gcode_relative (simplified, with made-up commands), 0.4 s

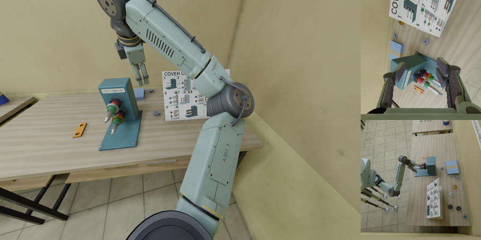R 760 46 331, 50 2 -86, -83 -26 -49, 72. Base. Head -12 40. Camera 238 -17 504, 75 -15 -64, -20 -98 0

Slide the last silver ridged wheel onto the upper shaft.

M100 (base) 103.8 -61.3 -1.1
